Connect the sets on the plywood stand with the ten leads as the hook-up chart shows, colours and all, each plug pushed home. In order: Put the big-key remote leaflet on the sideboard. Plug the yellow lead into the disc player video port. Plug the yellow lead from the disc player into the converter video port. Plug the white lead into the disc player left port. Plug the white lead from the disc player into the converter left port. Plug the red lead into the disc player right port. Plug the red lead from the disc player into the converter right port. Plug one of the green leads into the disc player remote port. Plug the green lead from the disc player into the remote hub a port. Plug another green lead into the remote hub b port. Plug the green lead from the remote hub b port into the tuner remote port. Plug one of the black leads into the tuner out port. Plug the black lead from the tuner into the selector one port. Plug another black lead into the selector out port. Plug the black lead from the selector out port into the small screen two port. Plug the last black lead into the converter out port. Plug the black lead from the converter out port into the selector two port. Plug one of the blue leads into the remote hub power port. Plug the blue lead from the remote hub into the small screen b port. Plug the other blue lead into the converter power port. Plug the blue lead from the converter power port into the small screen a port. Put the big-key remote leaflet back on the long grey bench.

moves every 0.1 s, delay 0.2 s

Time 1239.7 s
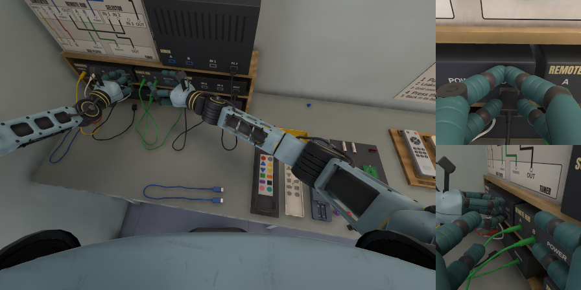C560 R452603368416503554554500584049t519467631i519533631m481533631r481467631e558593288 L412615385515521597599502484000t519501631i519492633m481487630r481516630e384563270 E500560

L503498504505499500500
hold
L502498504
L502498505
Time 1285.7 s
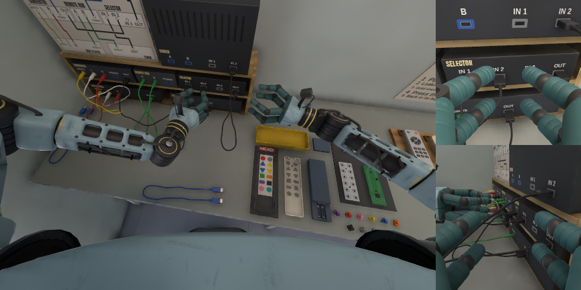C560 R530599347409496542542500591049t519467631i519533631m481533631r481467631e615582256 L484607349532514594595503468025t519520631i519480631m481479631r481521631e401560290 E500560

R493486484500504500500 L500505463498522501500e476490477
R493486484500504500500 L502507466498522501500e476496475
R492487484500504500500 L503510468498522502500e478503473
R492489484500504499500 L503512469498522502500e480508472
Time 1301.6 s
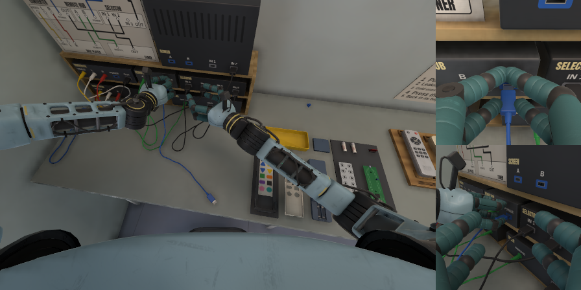C560 R486602352430503571571501570049t519467631i519533631m481533631r481467631e582608262 L453615377515534593598503483000t519502630i519493630m481487631r481513631e392558282 E500560

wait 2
L501499500
hold
L502499500
hold
L501500500
L501500500
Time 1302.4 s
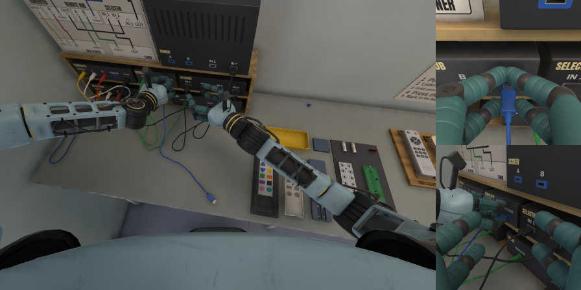C560 R486602352430503571571501570049t519467631i519533631m481533631r481467631e582608262 L453615377515534593598503483000t519502630i519493630m481487631r481513631e392558283 E500560

hold
hold
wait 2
L501499501
hold
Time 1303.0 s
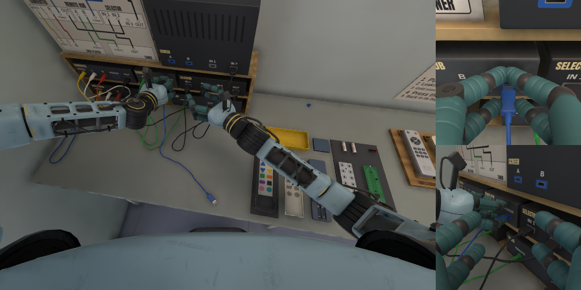C560 R486602352430503571571501570049t519467631i519533631m481533631r481467631e582608262 L453615377515535593598503483000t519502630i519493630m481487631r481513631e392558283 E500560

L500499500
hold
L501500500
hold
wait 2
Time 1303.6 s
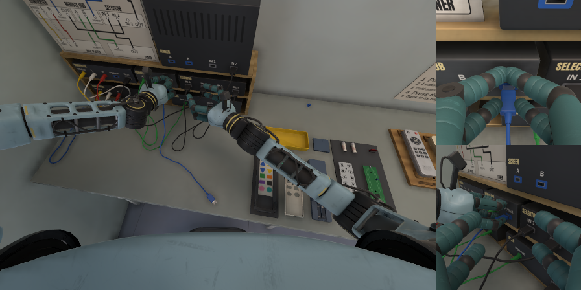C560 R486602352430503571571501570049t519467631i519533631m481533631r481467631e582608262 L453615377515535593598503483000t519502630i519493630m481487631r481513631e392558283 E500560

hold
hold
L501499500
hold
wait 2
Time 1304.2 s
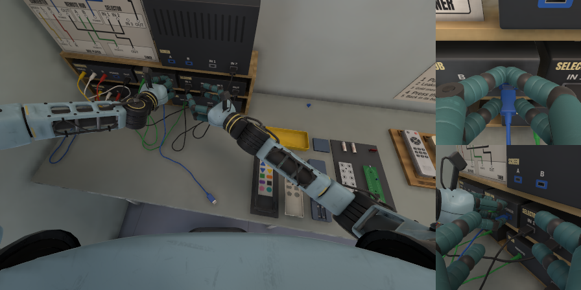C560 R486602352430503571571501570049t519467631i519533631m481533631r481467631e582608262 L453615377515535593598503483000t519502630i519493630m481487631r481513631e393558283 E500560

L501499501
hold
L501499500
hold
hold
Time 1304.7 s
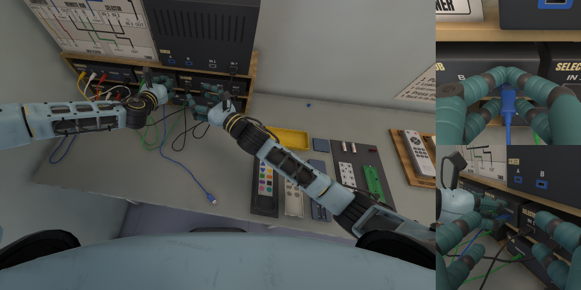C560 R486602352430503571571501570049t519467631i519533631m481533631r481467631e582608262 L453615377515535593598503483000t519502630i519493630m481487631r481513631e393558283 E500560

hold
L501500501501500500500
L501500501502500500500
L501500501502500499500
L501499501503500499500
hold
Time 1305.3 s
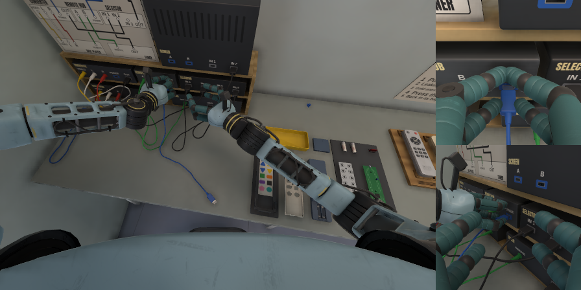C560 R486602352430503571571501570049t519467631i519533631m481533631r481467631e582608262 L453615377515533593598503483000t519502630i519493630m481487631r481513631e393559283 E500560

L501499502503500500500
L502499502503500500500
hold
hold
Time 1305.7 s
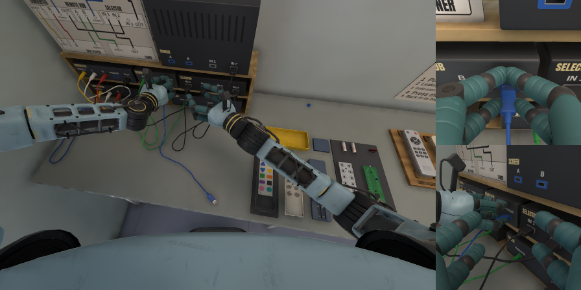C560 R486602352430503571571501570049t519467631i519533631m481533631r481467631e582608262 L453615378515531594598503483000t519502630i519493630m481487631r481513631e393559283 E500560

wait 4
L501499502
hold
hold
L501499502502500500500
L501499502504500499500
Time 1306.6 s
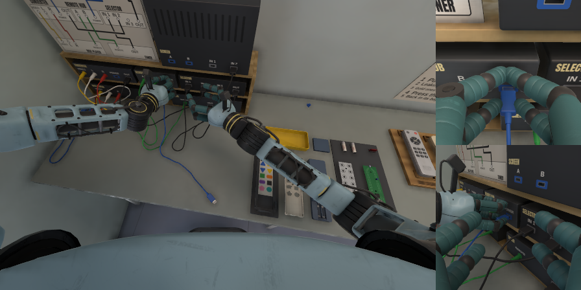C560 R486602352430503571571501570049t519467631i519533631m481533631r481467631e582608262 L453615378515530594598503483000t519502630i519493630m481487631r481513631e393560283 E500560

L501500502506500499500
L501500502507500499500
L501500503507500499500
L501499503507500499500
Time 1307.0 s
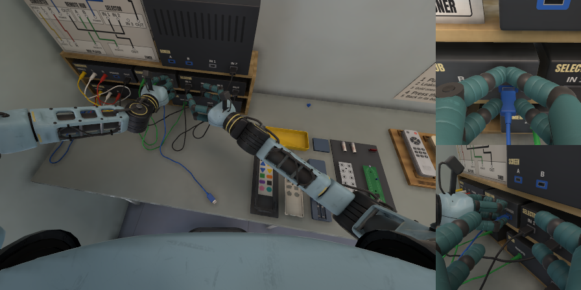C560 R486602352430503571571501570049t519467631i519533631m481533631r481467631e582608262 L453615378516527595599503483000t519502630i519493630m481487631r481513631e393561283 E500560

L502499503507500499500
L502499503507500499500
L502499503506500499500
hold
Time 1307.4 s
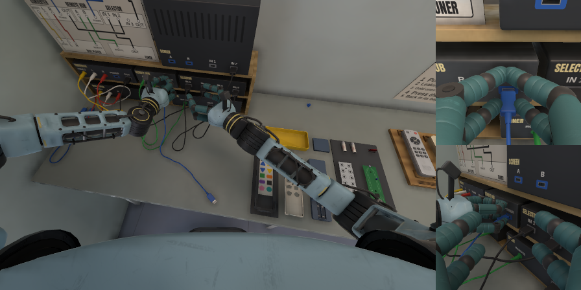C560 R486602352430503571571501570049t519467631i519533631m481533631r481467631e582608263 L453615378516520597599503483000t519502630i519493630m481487631r481513631e393564283 E500560

hold
L501498504
hold
hold
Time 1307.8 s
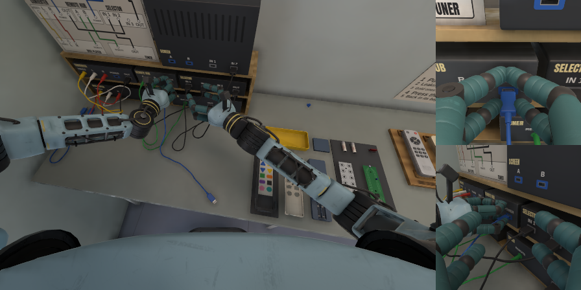C560 R486602352430503571571501570049t519467631i519533631m481533631r481467631e582608263 L453616378516517597599503483000t519502630i519493630m481487631r481513631e394565283 E500560

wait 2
L501498504502500500500t500478485i500534475m500537475r500463475
L501498504503500500500t500477485i500535474r500462474
L501498505m500538474
L502499505503500499500
L502499505504500499500
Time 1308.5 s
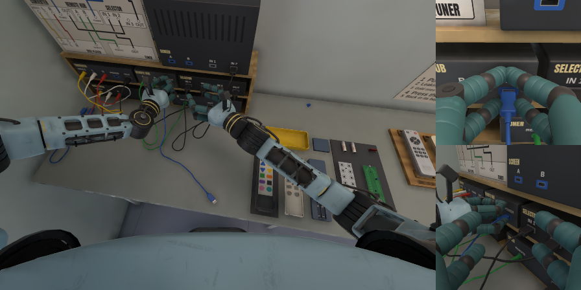C560 R486602352430503571571501570049t519467631i519533631m481533631r481467631e582608263 L453616378516516597599503483000t519502630i519493630m481487631r481513631e394565283 E500560

L502499505
L502499504504500500500
L502498505
L502498505503500500500
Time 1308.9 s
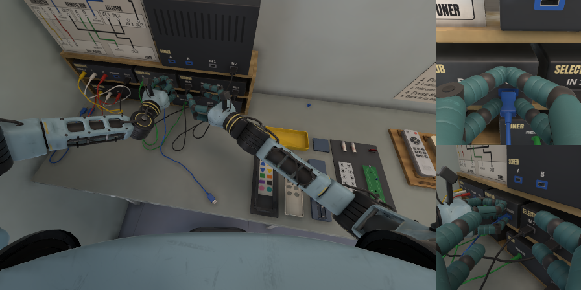C560 R486602352430503571571501570049t519467631i519533631m481533631r481467631e582608263 L453616379516514598599503483000t519502630i519493630m481487631r481513631e394566283 E500560

hold
L502498505
L502497505
hold
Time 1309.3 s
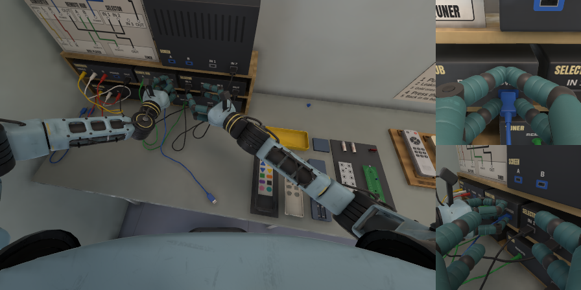C560 R486602352430503571571501570049t519467631i519533631m481533631r481467631e582608263 L453616379516512598599503483000t519502630i519493630m481487631r481513631e395567283 E500560

L502498506
hold
hold
hold
hold
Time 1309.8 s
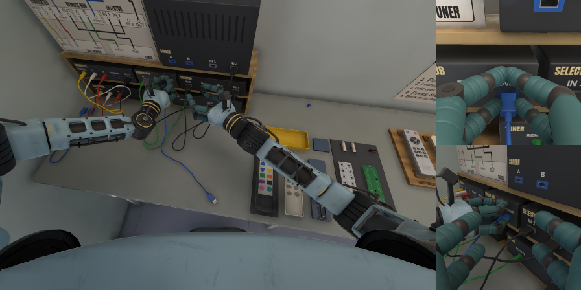C560 R486602353430503571571501570049t519467631i519533631m481533631r481467631e582608263 L453616379516512598599503483000t519502630i519493630m481487631r481513631e395567283 E500560

hold
L501499501501500500500
L501499502
L501498501502500500500
L500498500
L500498498
L500498497
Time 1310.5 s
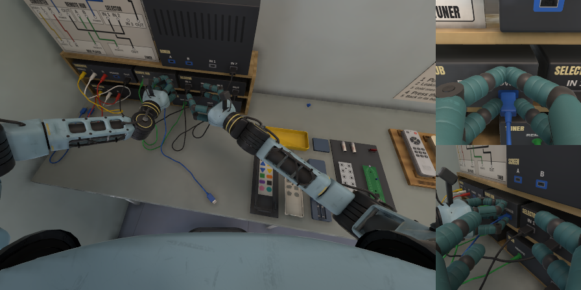C560 R486602352430503571571501570049t519467631i519533631m481533631r481467631e582608262 L453615379516512598599503483000t519502630i519493630m481487631r481513631e394567282 E500560

hold
hold
hold
hold
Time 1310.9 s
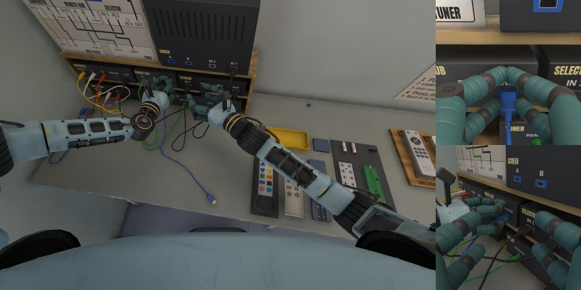C560 R486602352430503571571501570049t519467631i519533631m481533631r481467631e582608262 L453615378516511598599503483000t519502630i519493630m481487631r481513631e394567281 E500560

hold
hold
L501499497
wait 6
L501499498
hold
hold
hold
Lt500479486i500533476m500536476r500464476
Lt500491493i500520487m500524487r500476487
Lt500509500i500498498m500504497r500496497
Lt500517501i500487501m500493500r500507500
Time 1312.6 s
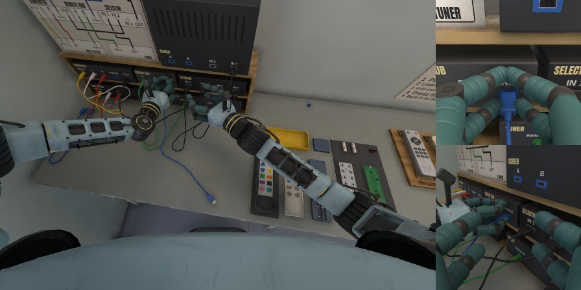C560 R486602352430503571571501570049t519467631i519533631m481533631r481467631e582608261 L453615378516510598599503483000t519502630i519493630m481487631r481513631e394567281 E500560

Lt500515502i500486502m500492500r500508500
Lm500493500r500508500
L500499499m500496500r500504500
Lm500499500r500501500
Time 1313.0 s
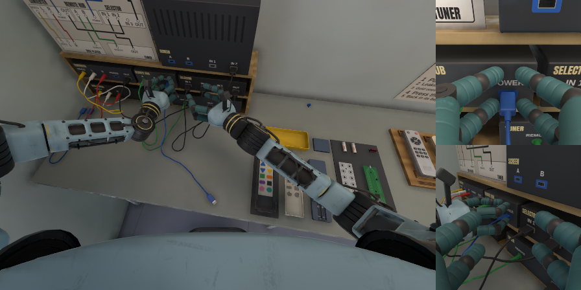C560 R486602352430503571571501570049t519467631i519533631m481533631r481467631e582608262 L453615377516510598599503483019t519518631i519483631m481481631r481519631e394567281 E500560

Lm500501500r500499500
hold
hold
hold
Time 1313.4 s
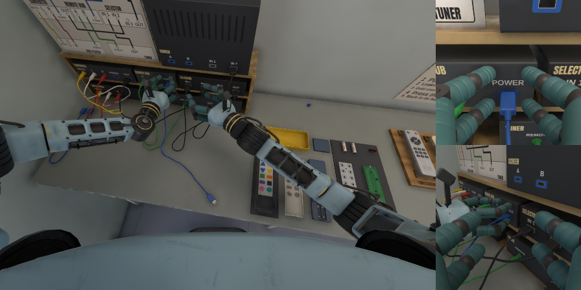C560 R486602352430503571571501570049t519467631i519533631m481533631r481467631e582608262 L453615378516510598599503483024t519520631i519480631m481479631r481522631e394567281 E500560

R502498497 L499497489
R504496495 L496493479500501500500
R509492490501500501500 L494487466499504500500
R514488486501499501500 L494480458499509500500
R520484483501497501500 L496475455498514500500
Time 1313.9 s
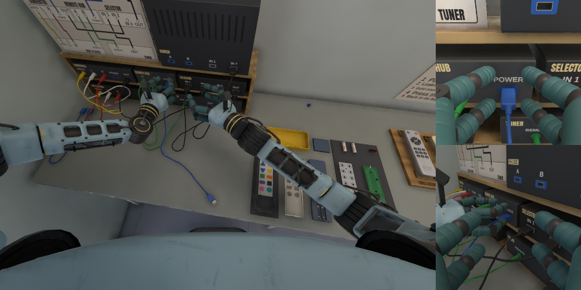C560 R487601351430503571571501570049t519467631i519533631m481533631r481467631e584607261 L452614372517511598598503482024t519520631i519480631m481479631r481521631e391566278 E500560

R524482483501496501500 L498472455498517500500
R525481485501496501500 L501477458498520500500
R525481487501496501500 L504484461499521500500
R524481490501496501500 L506492464499521501500
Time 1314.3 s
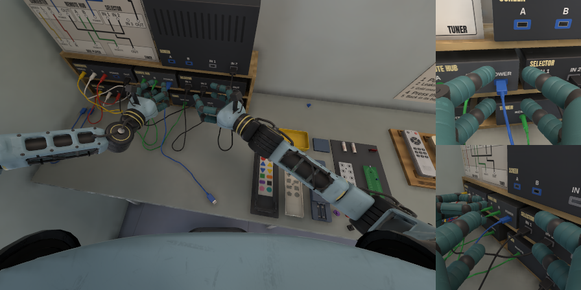C560 R493596346428502569569501572049t519467631i519533631m481533631r481467631e593604259 L451606358533513594594503467024t519520631i519480631m481479631r481521631e381560265 E500560

R523482493501496501500 L509498465498521501500
R522482495501497501500 L512502466498521502500
R521482497501497501500 L514504467498521502500
R520483498501497501500 L516506467498521502500
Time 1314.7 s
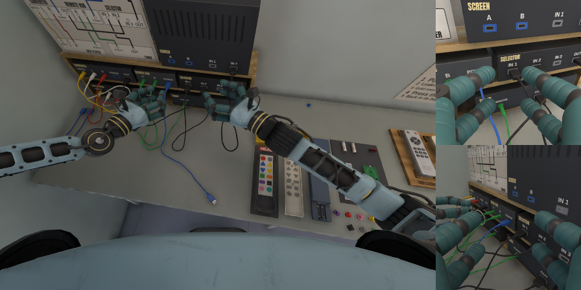C560 R500591344425501566566501575049t519467631i519533631m481533631r481467631e600599259 L453604348550514585586502449024t519520631i519480631m481479631r481521631e377557257 E500560

R520484499501496502500 L518507468498521502500
R520486499501496502500 L519508469498521502500
R519488499502496501500 L519508471498521502500
R519491498502496501500 L518509470498521502500
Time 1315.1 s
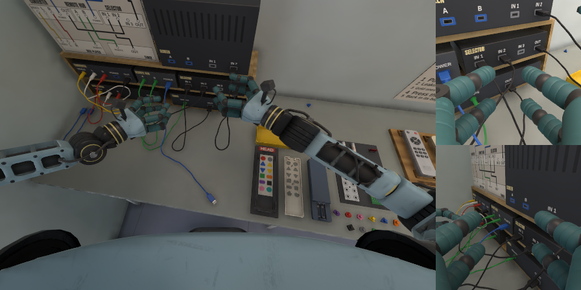C560 R507585343422499563563501578049t519467631i519533631m481533631r481467631e609590258 L459606337570517570570503429024t519520631i519480631m481479631r481521631e375556252 E500560

R519493499501496501500 L517509469498522502500t500499500i500501500
R519494500501496501500 L517512468498522503500m500501500r500499500
R519495501501496501500 L517514467498522503500
R519497503501495500500 L518517467498521504500e505495517
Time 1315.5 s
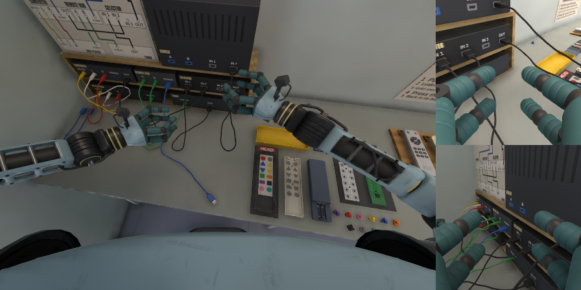C560 R512582343420497559559501580049t519467631i519533631m481533631r481467631e614584258 L465609327583519552552503415023t519520631i519480631m481480631r481521631e375555253 E500560

R520497505500495500500 L519519466499521503500
R520498507500495501500 L518522467499521503500
R520498509500495501500 L518525466499522503500
R518498511500495501500 L518527467499522503500
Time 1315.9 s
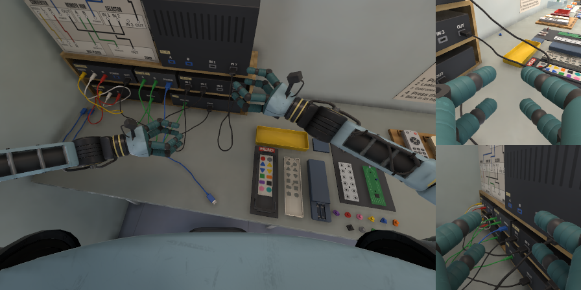C560 R518582344417497556556500583049t519467631i519533631m481533631r481467631e617578258 L470614317591522534535503406022t519519631i519481631m481480631r481520631e376554256 E500560

R516498512501495500500 L518528468499521503500r500499500
R513498514501495500500 L518529469499520503500
R511499515501494501500 L518531469499520504500
R508501517501494501500e495499515 L519537470500520504500
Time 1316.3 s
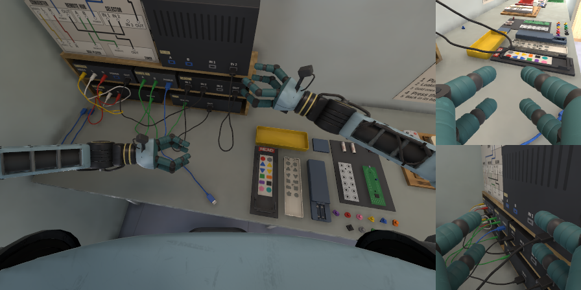C560 R523582349414496550550500586049t519467631i519533631m481533631r481467631e619571260 L476624306596525510509503400022t519519631i519481631m481480631r481519631e380556267 E500560

R507504518501494501500e493503516 L519541473500518504500
R505505516500494501500e492504515 L517540478501515503500
R504504513 L513533482500512503500
R502502508500497500500 L508522488
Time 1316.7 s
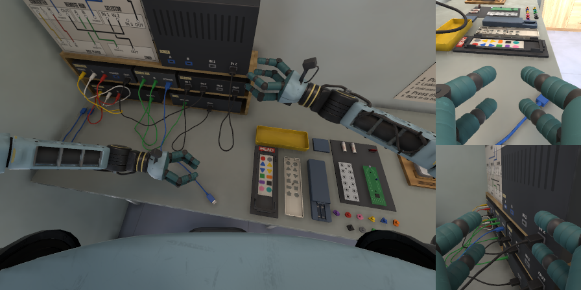C560 R525582354410494544544500590049t519467631i519533631m481533631r481467631e617571265 L481636297595529490489503401022t519519631i519481631m481480631r481519631e388560278 E500560

L504511493500504501500
hold
hold
hold
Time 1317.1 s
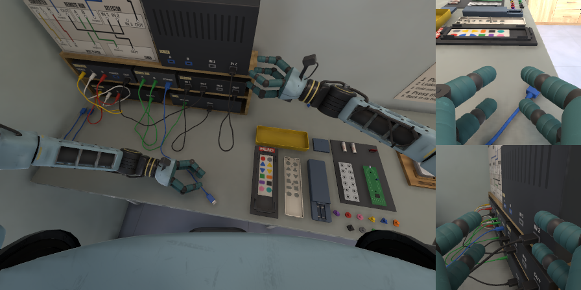C560 R526583356409494542542501591049t519467631i519533631m481533631r481467631e616571267 L483642294594530484483502402022t519519631i519481631m481480631r481519631e392562281 E500560

hold
hold
hold
R499499498
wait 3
L500500499
L501503499
L501506499501501501500
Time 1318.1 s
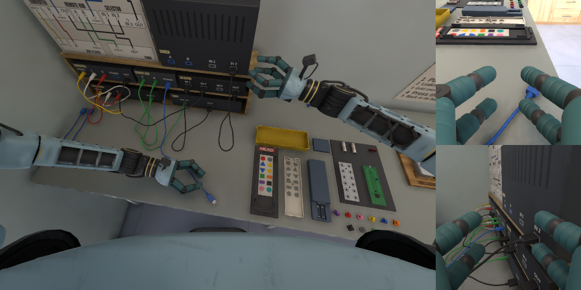C560 R526583356409494542542501591049t519467631i519533631m481533631r481467631e616571267 L483642294594530484482502402022t519519631i519481631m481480631r481519631e392563282 E500560

L501508499
L501508499
L501508498500501501500
L501508498
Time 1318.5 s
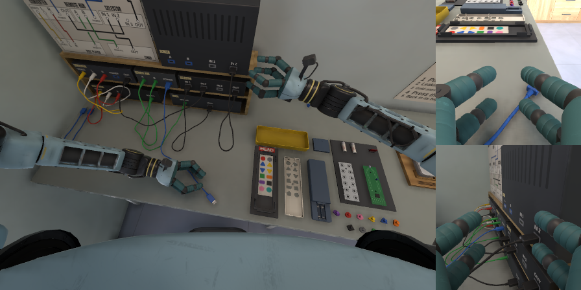C560 R526583356409494542542501591049t519467631i519533631m481533631r481467631e616571267 L484644294594531483481503402022t519519631i519481631m481480631r481519631e393564282 E500560

L500507498500501501500
L500507498500502501500
L500507498501502501500
L499506497
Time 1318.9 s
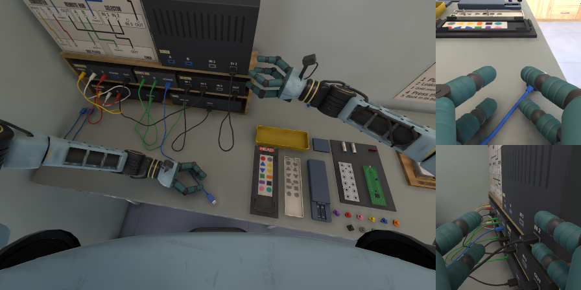C560 R526583356409494542542501591049t519467631i519533631m481533631r481467631e616571267 L484646293593532482481503402022t519519631i519481631m481480631r481519631e394565283 E500560

L499504496
L499502495500500501500
L498502494
L500500500500500500500m500501500r500502501
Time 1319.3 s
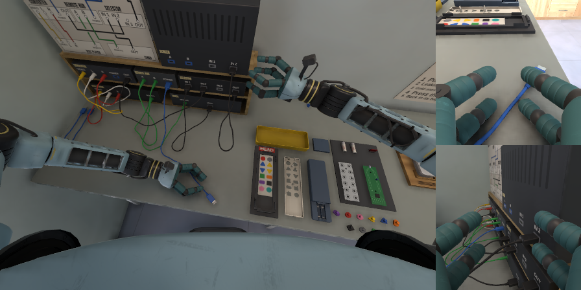C560 R526583356409494542542501591049t519467631i519533631m481533631r481467631e616571267 L484648293593532481479503402022t519519631i519481631m481480631r481518630e395566284 E500560

hold
Lm500503500r500503501
hold
Lm500502500r500502501
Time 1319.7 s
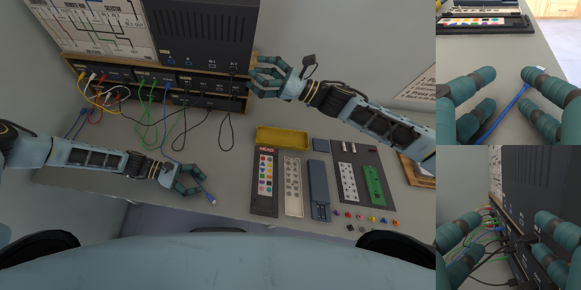C560 R526583356409494542542501591049t519467631i519533631m481533631r481467631e616571267 L484648293593532481479503402022t519519631i519481631m481480631r481518631e395566284 E500560

hold
L500500498
L499499497500500501500
L498498495
L497498493
L496498493m500499500
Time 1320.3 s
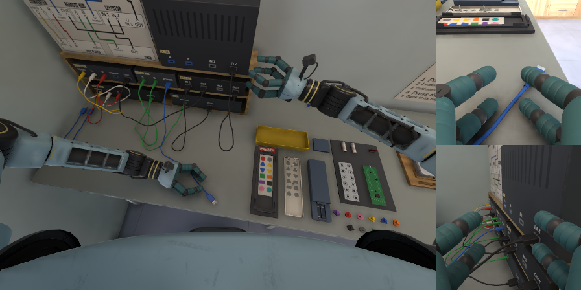C560 R526583356409494542542501591049t519467631i519533631m481533631r481467631e616571267 L483648293593533481479503402022t519519631i519481631m481482631r481519631e395565284 E500560

L495498493r500499500
L495498493500499500500
L496499492
L496500492
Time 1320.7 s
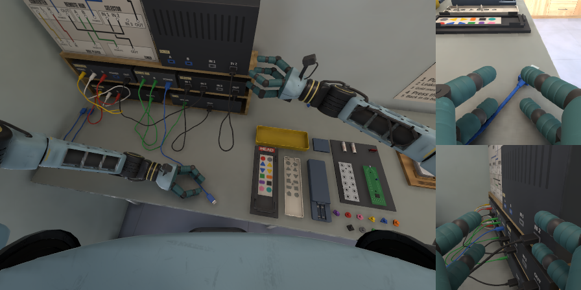C560 R526583356409494542542501591049t519467631i519533631m481533631r481467631e616571267 L482647291592533481479503402022t519519631i519481631m481481631r481520632e394564283 E500560

L496500492
L496500493
L496500493500499500500
L496500493
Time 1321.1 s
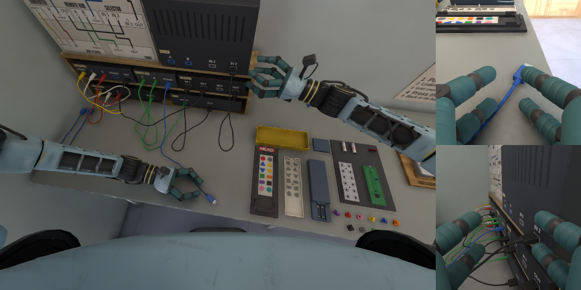C560 R526583356409494542542501591049t519467631i519533631m481533631r481467631e616571267 L481647288593533482480503402022t519519631i519481631m481481631r481519632e393564281 E500560

L496500492
L495500492
L495500492
L495500492500499500500
